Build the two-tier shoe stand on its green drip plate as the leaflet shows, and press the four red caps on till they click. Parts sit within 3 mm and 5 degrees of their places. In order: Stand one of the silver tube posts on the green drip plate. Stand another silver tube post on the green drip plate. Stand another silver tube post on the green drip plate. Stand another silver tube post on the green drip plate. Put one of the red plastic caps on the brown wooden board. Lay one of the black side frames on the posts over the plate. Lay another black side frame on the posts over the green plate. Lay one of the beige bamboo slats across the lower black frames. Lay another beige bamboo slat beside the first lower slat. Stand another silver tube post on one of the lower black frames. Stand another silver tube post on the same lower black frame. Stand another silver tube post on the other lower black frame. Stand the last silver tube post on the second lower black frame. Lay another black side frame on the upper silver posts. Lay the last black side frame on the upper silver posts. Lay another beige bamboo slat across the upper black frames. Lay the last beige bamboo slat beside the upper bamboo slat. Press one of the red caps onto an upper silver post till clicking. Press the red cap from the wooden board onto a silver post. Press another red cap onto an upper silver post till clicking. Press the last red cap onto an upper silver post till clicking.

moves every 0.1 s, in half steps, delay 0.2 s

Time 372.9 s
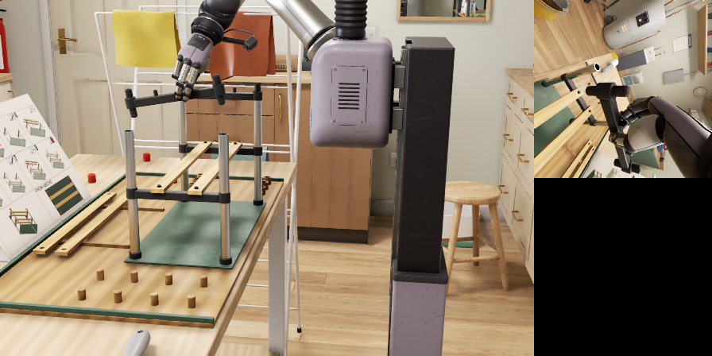C516 R461559598463593508482501402011t512528605i520552605m505552605r491536547e499504691

R508526417
R504528453497498503500
hold
hold
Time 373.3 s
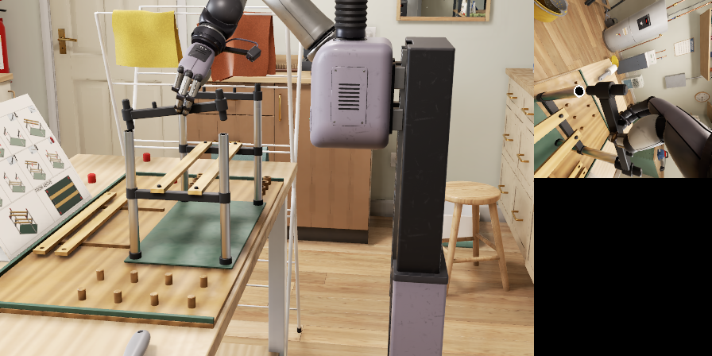C516 R462562579462592507484501401012t512528605i520552606m505552605r491536547e496501671

hold
hold
R501500499
hold
hold
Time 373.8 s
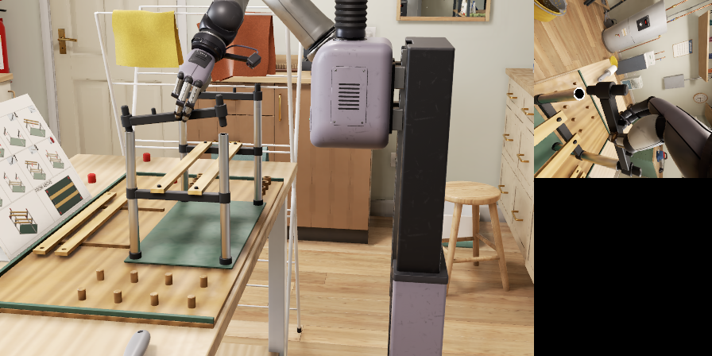C516 R462564578461592506485500401012t512528605i520552606m505552605r491536547e496501669

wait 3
R500486500501500501500
R501476501500500506500e504496507
R506484503499498517500
R510504505497496527500
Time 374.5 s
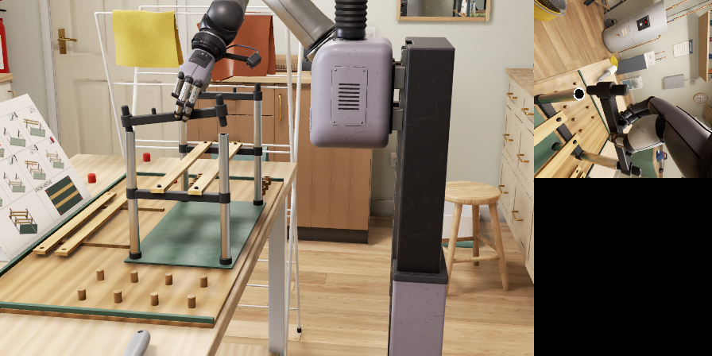C516 R462563578461592506485500401012t512528605i520552606m505552605r491536547e496501669

R510512505497496524500
hold
hold
hold
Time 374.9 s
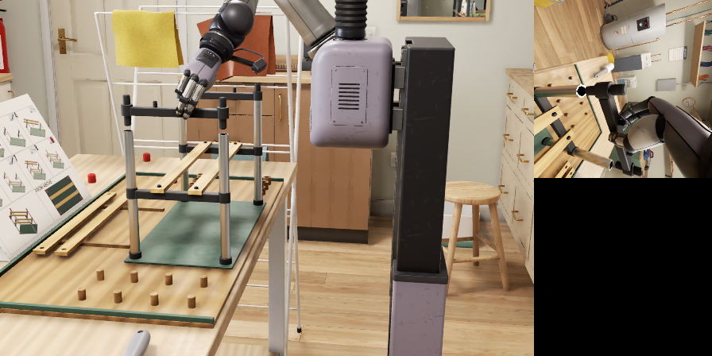C516 R463563579450586504487497401012t512528605i520552606m505552605r491536547e500497668

hold
Rt500511497
hold
hold
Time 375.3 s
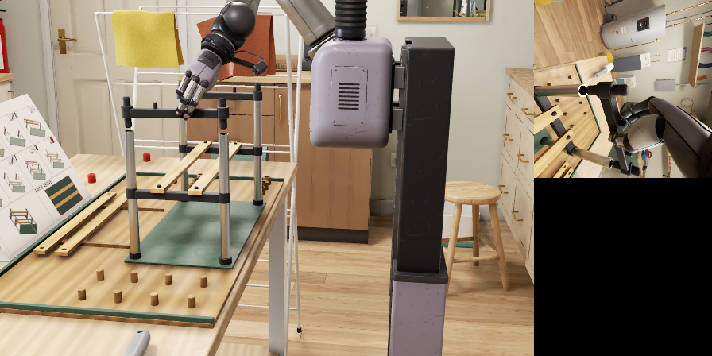C516 R463563579449586504487496401012t512528605i520552606m505552605r491536547e501497668

hold
hold
hold
R501500501
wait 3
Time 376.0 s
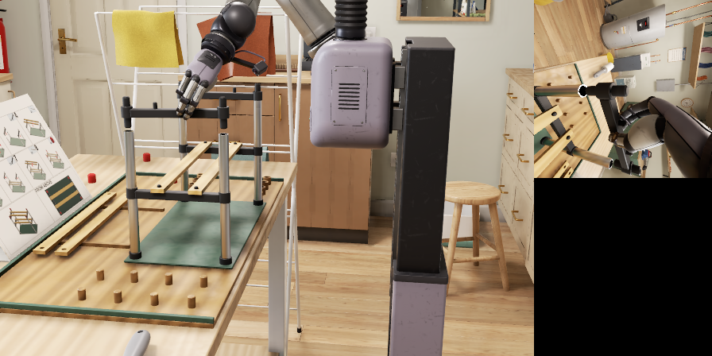C516 R463563579449586504487496401012t512528605i520552606m505552605r491536547e501497668

hold
R503502500500502503500
R504506502498506504500
R504508502
R503508500
